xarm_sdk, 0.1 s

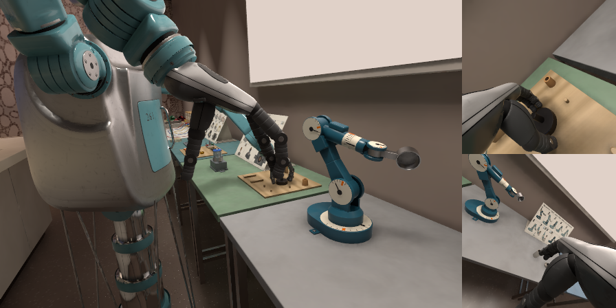R 347 -434 1163, 0 0 -100, 100 0 0, 96, tips 15 -12 123, 21 106 124, 4 106 125. L 530 328 876, 0 0 -100, -94 -34 0, 62, tips 15 -8 124, 21 -85 126, 4 -85 126. Base. Camera 359 -775 1264, -3 97 -23, 100 2 -7
right.set_servo_cartesian([346.5, -434.0, 1163.4, -180.0, 0.0, 90.0])
right.set_gripper_position(850)
right.move_thumb(15.0, -11.9, 123.1)
right.move_index(21.2, 105.6, 124.3)
right.move_middle(4.0, 106.2, 125.3)
left.set_servo_cartesian([530.3, 327.9, 875.9, 179.8, 0.2, -70.2])
left.set_gripper_position(546)
left.move_thumb(15.2, -8.3, 124.3)
left.move_index(21.5, -85.0, 125.6)
left.move_middle(3.9, -85.0, 125.5)
base.move(0.0, 0.0, 0.0)

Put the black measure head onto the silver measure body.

right.set_servo_cartesian([346.5, -433.9, 1163.4, -180.0, 0.0, 90.0])
left.set_servo_cartesian([529.9, 327.7, 875.9, 179.8, 0.1, -70.3])
left.set_gripper_position(516)
left.move_thumb(15.2, -10.9, 124.6)
left.move_index(21.4, -83.8, 125.6)
left.move_middle(3.9, -84.3, 125.6)
base.move(-0.1, 0.2, 0.0)
